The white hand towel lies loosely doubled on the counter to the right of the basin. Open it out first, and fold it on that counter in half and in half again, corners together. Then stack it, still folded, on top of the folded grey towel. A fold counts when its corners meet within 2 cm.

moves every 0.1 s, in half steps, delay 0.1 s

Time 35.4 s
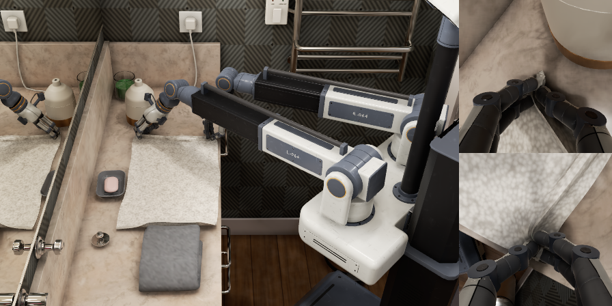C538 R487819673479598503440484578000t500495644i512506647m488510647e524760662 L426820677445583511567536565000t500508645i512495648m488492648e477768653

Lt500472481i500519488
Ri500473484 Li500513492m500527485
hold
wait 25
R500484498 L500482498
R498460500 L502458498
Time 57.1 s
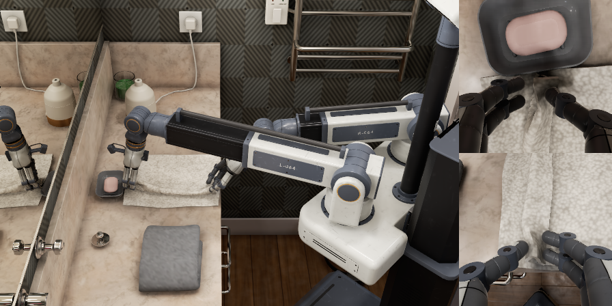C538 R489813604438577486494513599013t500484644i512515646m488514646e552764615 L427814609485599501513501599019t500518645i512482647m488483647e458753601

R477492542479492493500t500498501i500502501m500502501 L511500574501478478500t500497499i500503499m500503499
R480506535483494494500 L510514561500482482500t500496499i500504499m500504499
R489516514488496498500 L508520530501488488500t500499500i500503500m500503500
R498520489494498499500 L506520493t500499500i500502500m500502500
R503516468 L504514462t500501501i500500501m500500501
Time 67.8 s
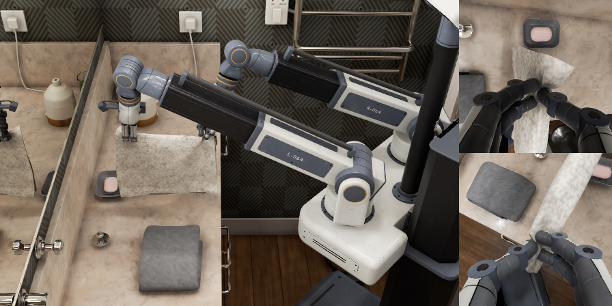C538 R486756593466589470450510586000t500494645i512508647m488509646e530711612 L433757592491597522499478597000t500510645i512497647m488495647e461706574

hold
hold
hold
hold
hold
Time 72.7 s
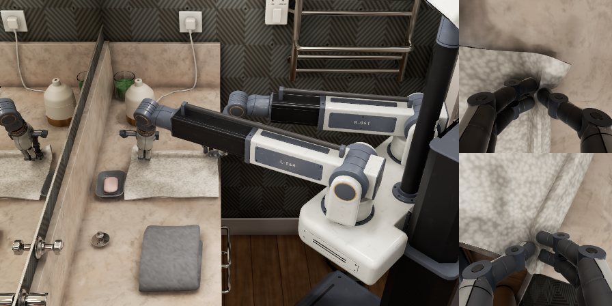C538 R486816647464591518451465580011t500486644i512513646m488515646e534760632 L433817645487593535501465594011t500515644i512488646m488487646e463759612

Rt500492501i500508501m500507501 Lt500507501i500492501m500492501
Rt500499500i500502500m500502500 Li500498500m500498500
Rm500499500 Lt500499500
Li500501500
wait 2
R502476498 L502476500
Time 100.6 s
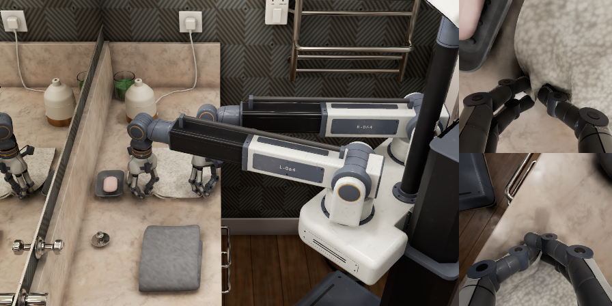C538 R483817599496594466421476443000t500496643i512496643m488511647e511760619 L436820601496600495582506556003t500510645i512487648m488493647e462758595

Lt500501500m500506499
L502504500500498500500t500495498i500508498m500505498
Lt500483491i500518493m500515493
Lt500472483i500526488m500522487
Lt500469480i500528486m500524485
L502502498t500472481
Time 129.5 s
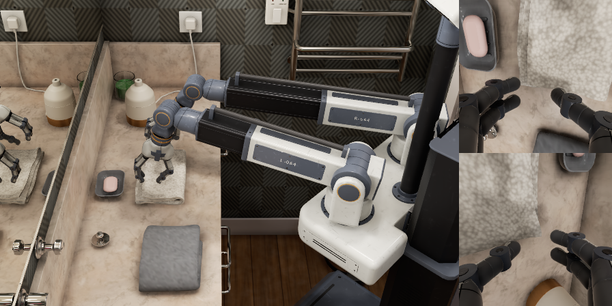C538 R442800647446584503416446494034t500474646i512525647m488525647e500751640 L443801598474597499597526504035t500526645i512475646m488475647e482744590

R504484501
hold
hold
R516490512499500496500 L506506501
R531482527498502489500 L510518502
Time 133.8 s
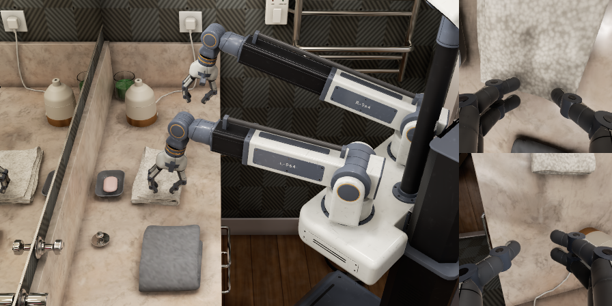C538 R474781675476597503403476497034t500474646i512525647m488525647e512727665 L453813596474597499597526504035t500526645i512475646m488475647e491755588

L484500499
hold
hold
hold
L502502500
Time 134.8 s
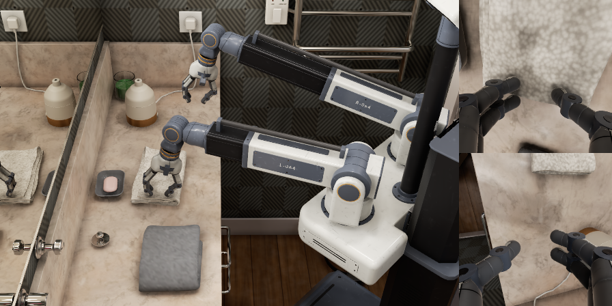C538 R474781675476597503403476497034t500474646i512525647m488525647e512727665 L448815596475597499597525504035t500527645i512475646m488475647e488756588

hold
Lt500499500
hold
hold
L502474500t500498500i500502500m500502500
L500456500500496500500t500491498i500507499m500507499
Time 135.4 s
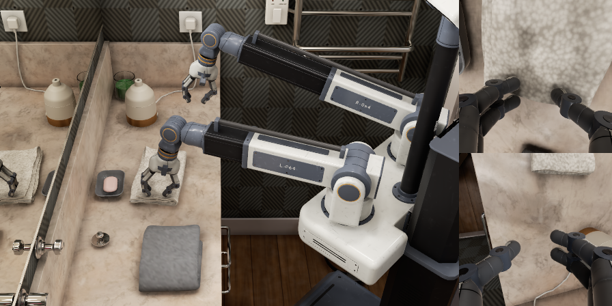C538 R474781675476597503403476497034t500474646i512525647m488525647e512727665 L447815596475597499597525504034t500526645i512475646m488475647e486756588

L500456500502484498500t500496499i500502499m500503499
L498468502505472497500t500490497i500507498m500507498
L498482502505464497500t500504501i500498501m500498501
L498490502505462497500
L498494502505462495500t500506502
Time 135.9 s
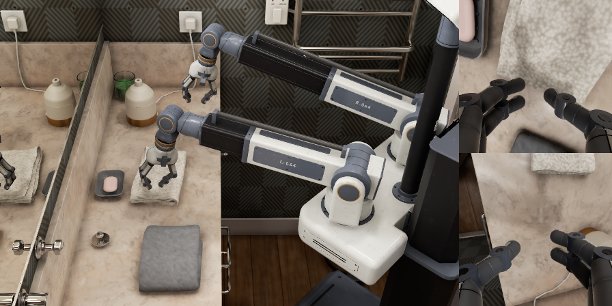C538 R474781675476597503403476497034t500474646i512525647m488525647e512727665 L446807597477597496593523528026t500521645i512479646m488479646e484749590

L497494504505462495500
L497494504505462495500m500499500
L498494502505462495500
L498494502505462495500
L498494502505462495500
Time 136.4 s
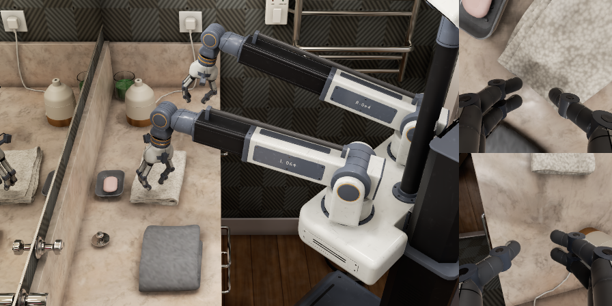C538 R474781675476597503403476497034t500474646i512525647m488525647e512727665 L445806597484599494579516559030t500524645i512477647m488477647e478748592

L498494502505462495500
L498494502505462497500
L498496502503462496500
L498496502505462495500
L498494502505462495500
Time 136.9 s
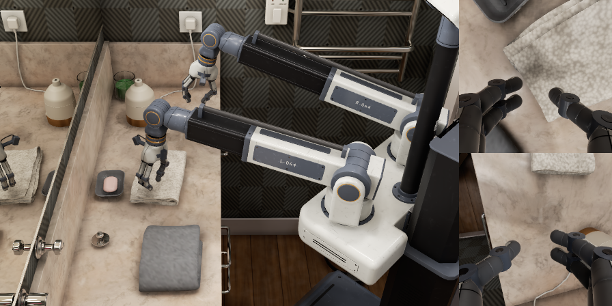C538 R474781675476597503403476497034t500474646i512525647m488525647e512727665 L444806598491599494555510583030t500524645i512477647m488477647e473747593

L498494502505462495500
L497494504505462495500
L496494501505462495500
L496494501505462497500
L498494502505464497500
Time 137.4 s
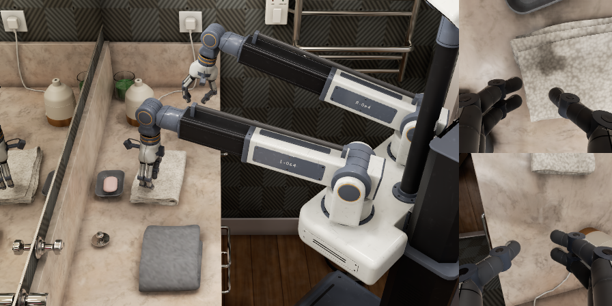C538 R474781675476597503403476497034t500474646i512525647m488525647e512727665 L443805599497600496524505597030t500524645i512477647m488477647e468746593

L500494500505468497500
L500494500503472496500
L500496500502484498500
hold
hold
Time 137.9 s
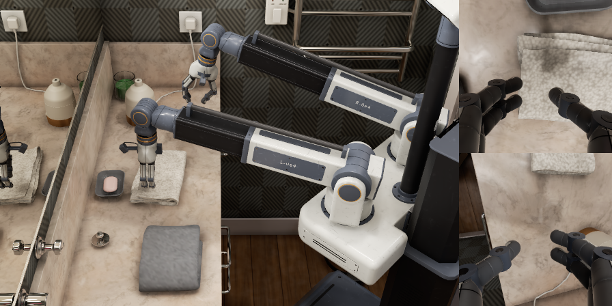C538 R474781675476597503403476497034t500474646i512525647m488525647e512727665 L442805599500600498505502600030t500524645i512477647m488477647e466746592

L502496500500500500500
L504496501500502500500
L507496506500514500500
L512496511500526500500
L513496515500534500500
L515498517500536500500
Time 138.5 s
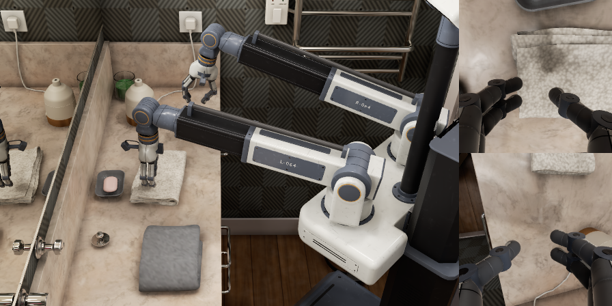C538 R474781675476597503403476497034t500474646i512525647m488525647e512727665 L444804601500600498521502598030t500524645i512477647m488477647e468745593

L515498517500538500500
L515496517500538500500
L515496517500538500500
L515496517500538500500
L515498517500538500500
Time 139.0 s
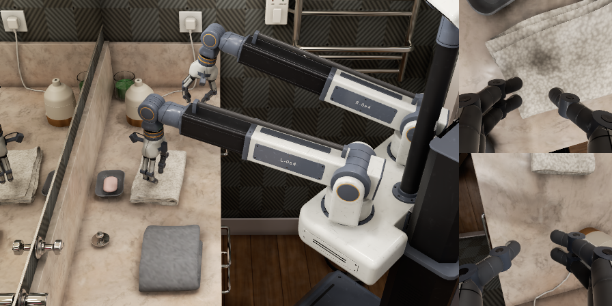C538 R474781675476597503403476497034t500474646i512525647m488525647e512727665 L447805605499600498552502585030t500524645i512477647m488477647e471746597

L515496517500538500500
L515496517500538500500
L515496517500538500500
L513498517500538500500
L515498517500538500500
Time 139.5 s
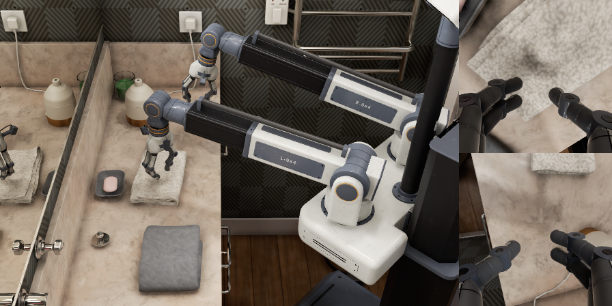C538 R474781675476597503403476497034t500474646i512525647m488525647e512727665 L450805610498600498578502563030t500524645i512477647m488477647e474746601

L515496515500538500500
L515496515500538500500
L513496517500538500500
L515498517500538498500
L515496517502536498500
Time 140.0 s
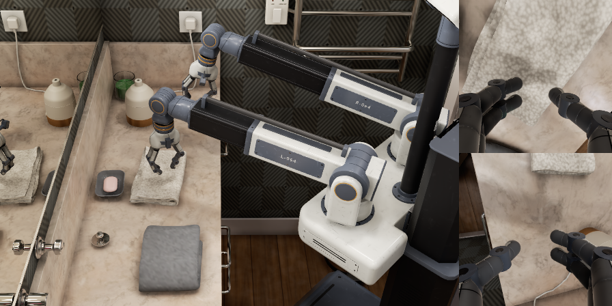C538 R474781675476597503403476497034t500474646i512525647m488525647e512727665 L454805614498600499595502532030t500524645i512477647m488477647e477746604

L515496517502536500500
L515496517500538500500
L515498515500538500500
L512498513500532500500
L510498510500526500500
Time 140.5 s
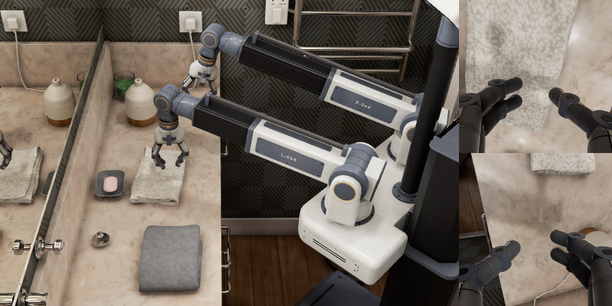C538 R474781675476597503403476497034t500474646i512525647m488525647e512727665 L457805619498600500600502501030t500524645i512477647m488477647e480746607

L507496508500516500500
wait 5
L502498498
hold
hold
L502496498
hold
L502500498
L502512500
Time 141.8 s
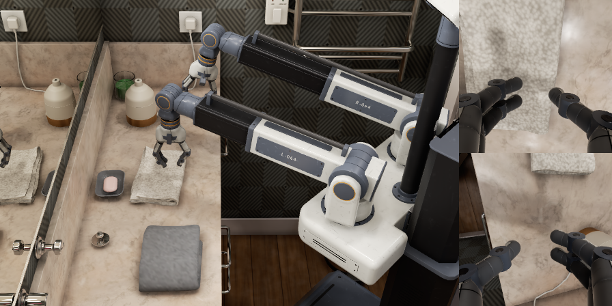C538 R474781675476597503403476497034t500474646i512525647m488525647e512727665 L458805620498600500600502494030t500524645i512477647m488477647e480746608

L502528502
L503540505
L503544505
L503538505
L502532502
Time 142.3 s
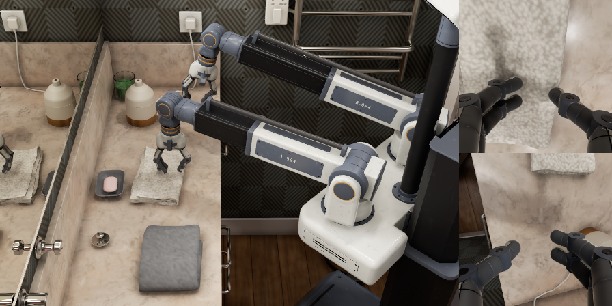C538 R474781675476597503403476497034t500474646i512525647m488525647e512727665 L458814620499600500600501494030t500524645i512477647m488477647e480754608

L502526500
L502522498
hold
L502506498
Lt500502500i500499500
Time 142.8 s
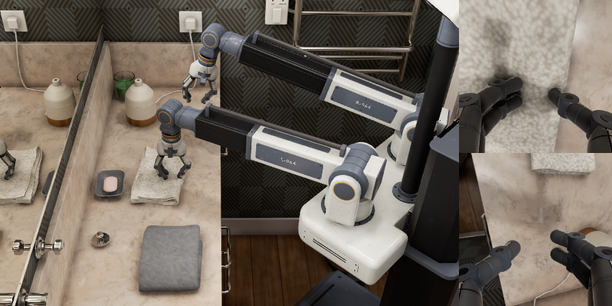C538 R474781675476597503403476497034t500474646i512525647m488525647e512727665 L457819621498600500600502494028t500523645i512478646m488477646e481757608

hold
Lt500497500i500504500m500504500
L500504500
L498504500t500497501
L496504499500500500500t500496500i500504500m500504500
L496504499t500496500i500504500m500504500
L496504499t500495500i500504500m500504500
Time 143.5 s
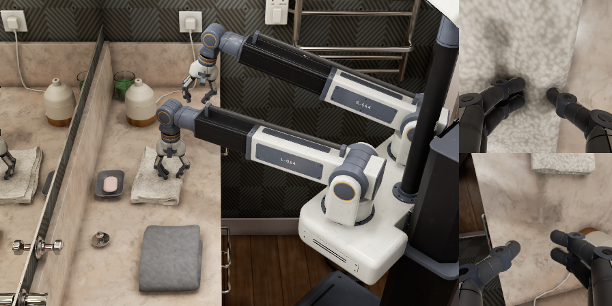C538 R474781675476597503403476497034t500474646i512525647m488525647e512727665 L457819621498600501600502494022t500520645i512482646m488481646e480757609

L496504499500500502500i500504500m500504500
L494504499t500496500i500504500
L494504501t500495500m500503501
L494504501500500502500t500499500i500504501m500503501
L494504499m500503501
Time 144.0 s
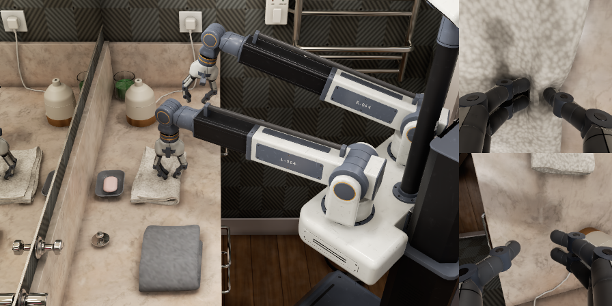C538 R474780675476597503403476497034t500474646i512525647m488525647e512727665 L455819621497600500600503494014t500517646i512486646m488486646e479757609

Lt500500499i500504500m500505500
L496506499500500502500i500505500m500505500
Li500505500m500505500
Lt500498499i500505500m500505500
Lt500498500i500505500m500506500
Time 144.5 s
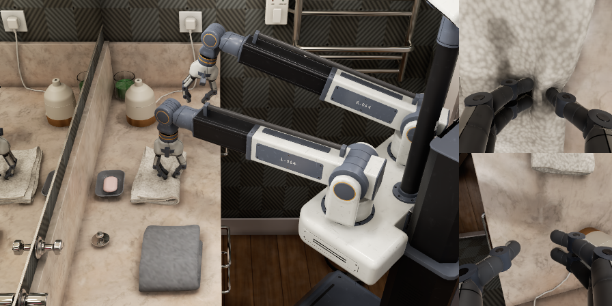C538 R474780675476597503403476497034t500474646i512525647m488525647e512727665 L454818621495600500600505494013t500521646i512491647m488491647e479757609

Lt500498500i500506500m500506500
Lt500498499i500506499m500502499
Lt500497499i500503499m500503499
Lt500485495i500511495m500512495
Lt500473488i500520490m500521490
Lt500465482i500526485m500527485
Lt500469483
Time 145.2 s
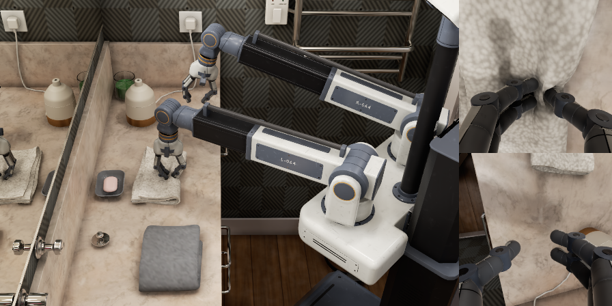C538 R474781675476597503403476497034t500474646i512525647m488525647e512727665 L454819621495600500600505494004t500517645i512496646m488496646e479757609

Lm500524486
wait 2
L502502498
L498488500500500492500
L496470499500500482500
L492454500500500473500i500522487
L490446500498500469500
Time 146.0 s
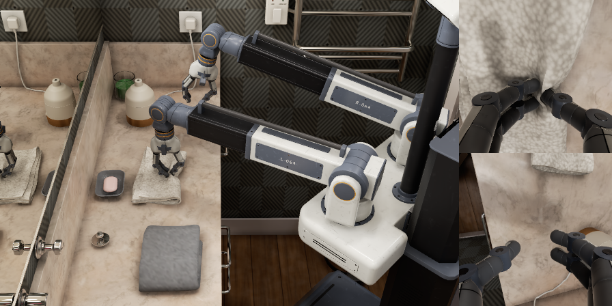C538 R474781675476597503403476497034t500474646i512525647m488525647e512727665 L453815621503600500600497494000t500515644i512497646m488498645e475755609

L490446500499500467500
L490448500498500469500
L492456498500500473500
L494466501499500477500
L498480500
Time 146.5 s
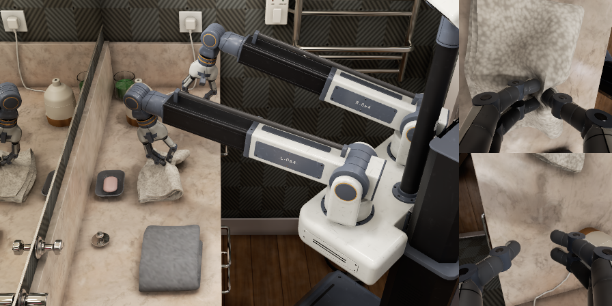C538 R474781675476597503403476497034t500474646i512525647m488525647e512727665 L451802621531595498595469494000t500515644i512498645m488499645e455746611

hold
hold
hold
L504518499501500496500
L506540499499500494500
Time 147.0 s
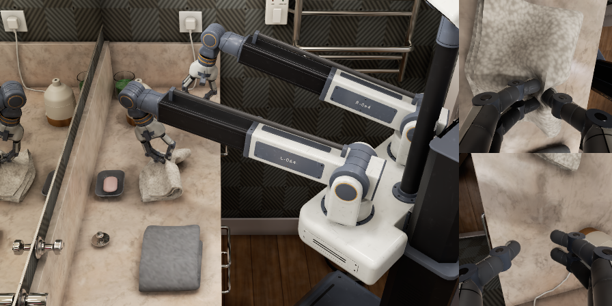C538 R474781675476597503403476497034t500474646i512525647m488525647e512727665 L451803621533594498594467494000t500515644i512498645m488499645e453747612

L508550500499500494500
L510548500
L513542499
L511534498
L506518499
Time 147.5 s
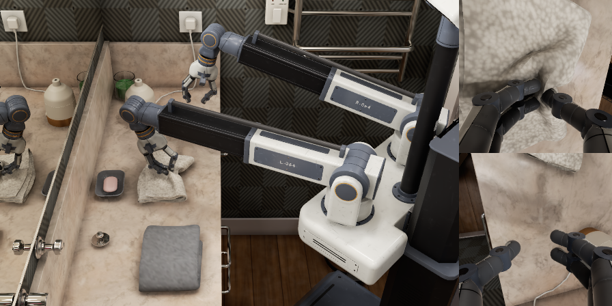C538 R474781675476597503403476497034t500474646i512525647m488525647e512727665 L453815621536593498593464494000t500515644i512498645m488499645e454758612

hold
hold
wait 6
L508494500499500504500t500473485i500520488m500519488
L512490501501500506500t500482491i500509494m500508494
L513488499500500508500t500499499i500490500m500489500
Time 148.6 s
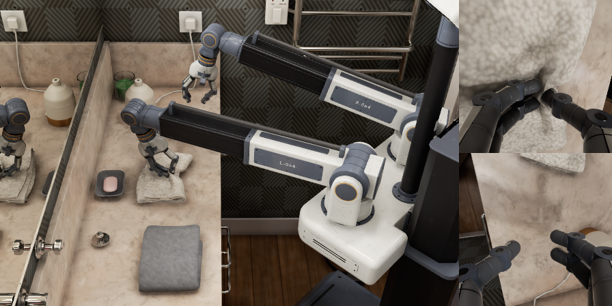C538 R474781675476597503403476497034t500474646i512525647m488525647e512727665 L454816621534594498594466494000t500515644i512498645m488499645e456758611

L511490498500500510500t500511502i500478502m500477502
L508492500500500510500t500513502i500477502m500476502
L508494500502500511500t500514502i500481501m500481501
L506494499t500506500i500492500m500492500
Lt500501500i500499500m500499500
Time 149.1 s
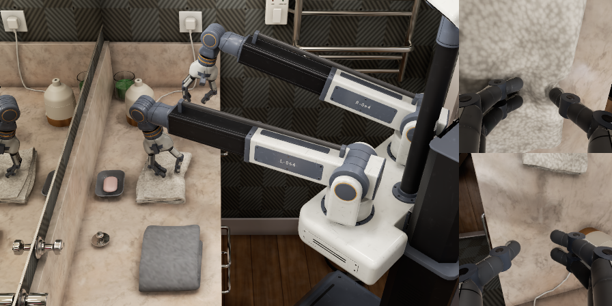C538 R474781675476597503403476497034t500474646i512525647m488525647e512727665 L455815621527596498596473494033t500526645i512476647m488476647e461756611

hold
hold
hold
hold
L504476499500500510500
L504454501500502520500
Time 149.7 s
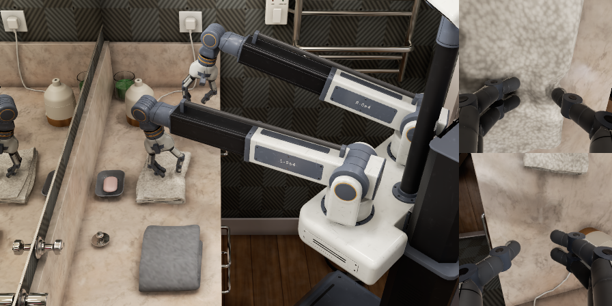C538 R474781675476597503403476497034t500474646i512525647m488525647e512727665 L455814621526597499596474494035t500527645i512475647m488475647e462755611

L502436502502506527500
L497432504504512529500
L493440505502512527500
L495454505502510519500
L498474502500506510500
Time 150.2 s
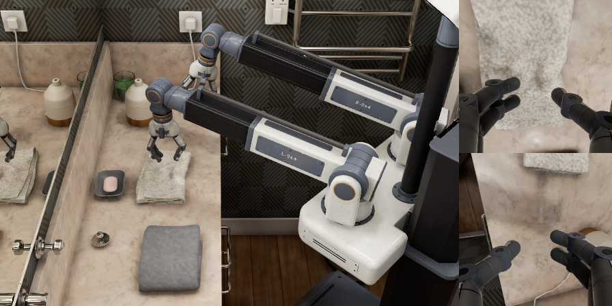C538 R474781675476597503403476497034t500474646i512525647m488525647e512727665 L454800622503600500599497486035t500527645i512475647m488475647e473742610

hold
hold
hold
R507496504500500498500 L503500507500486500500t500498500i500502500m500502500
R511494506501500496500 L501500513500474500500t500490497i500508498m500508498
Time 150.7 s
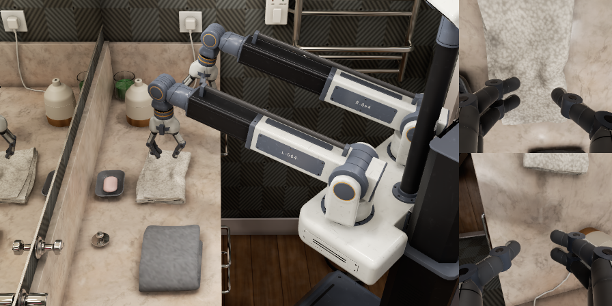C538 R474781675476597503403477497034t500474646i512525647m488525647e512727665 L453798622500600500599500488035t500527645i512475647m488475647e475740611

R514492509 L501502516500466502500t500497499i500503499m500503499
R514492509499502496500 L501502516500462502500t500489497i500509498m500509498
R516492510 L503502517500460500500t500503502i500498501m500498501
R514492509501500496500 L501500516500462500500
R516492510501500496500 L501500516500462500500t500506502
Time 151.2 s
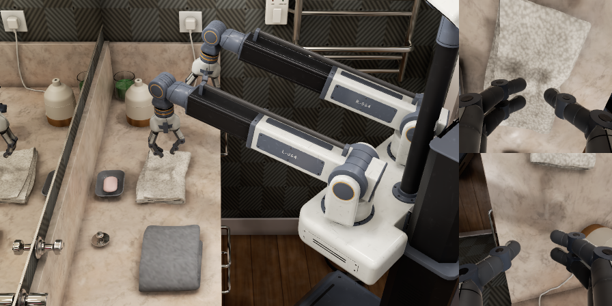C538 R478779678480598503402480498034t500474646i512525647m488525647e513726667 L453799627500600499598500521025t500521645i512480646m488480646e475741615

R514492511501500496500 L501500516500462502500
R514492511501500496500 L501502516500462502500
R514492509 L501502516500462502500
R516492510499500496500 L500502518500462500500
R516494510 L502502519502462500500
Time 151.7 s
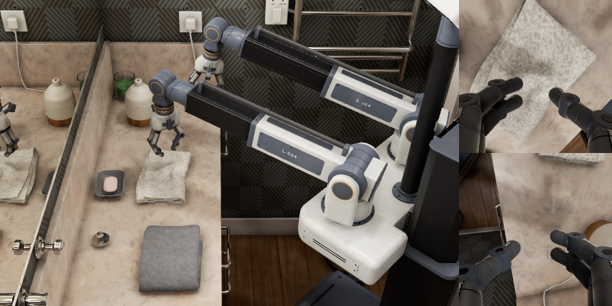C538 R481778680483599503401483498034t500474646i512525647m488525647e514725669 L453800631500600499585501552030t500524646i512478646m488478646e474742619

R514494511501500496500 L502502519502460502500
R514492509501500496500 L501500516500460502500
R514492509501500496500 L501500516500462500500
R516492510501500496500 L501502516500462500500
R516494510501500496500 L501502516500462500500
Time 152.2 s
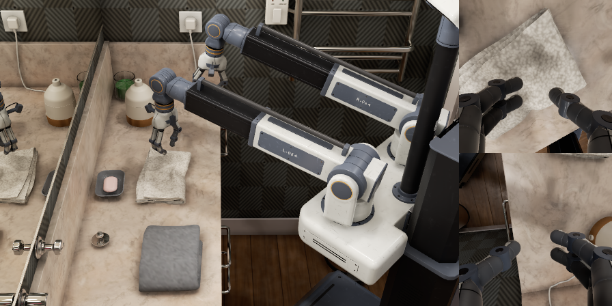C538 R485777683487599504401487498034t500474646i512525647m488525647e515723672 L453802636500600499562501579030t500524646i512478646m488478646e474743623

R516492510501500496500 L501500516500462502500
R514494511499500496500 L501500516500462502500
R514492511 L501500516500462502500
R514494511501500496500 L501502516500462500500
R516492510501500496500 L503502517500462500500
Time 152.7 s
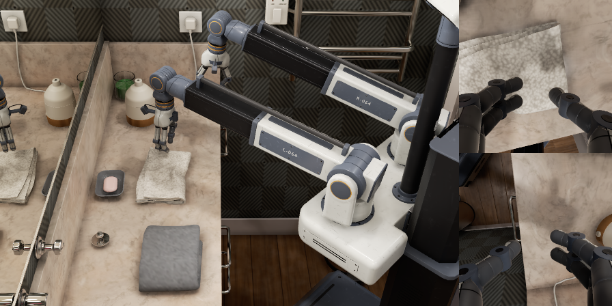C538 R488776686490599503401490498034t500474646i512525647m488525647e517722674 L452803641500600498531502595030t500524646i512478646m488478646e473744627

R515494507501500496500 L501500515500466500500
R511494506 L501500513500474500500
L501498506500486500500
R504496501 L502498502
hold
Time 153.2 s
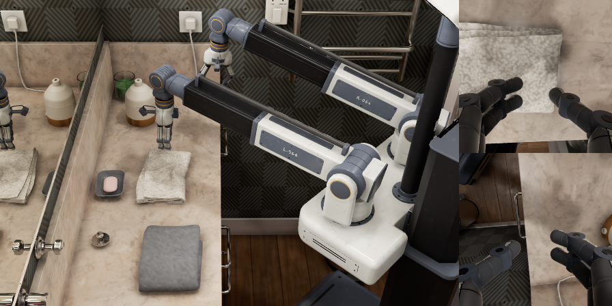C538 R490776688492600504400492498034t500474646i512525647m488525647e517722675 L452803643500600498513502599030t500524646i512478646m488478646e472744630

hold
L502514498
L502532498
L502546498
L502548500
L502542498
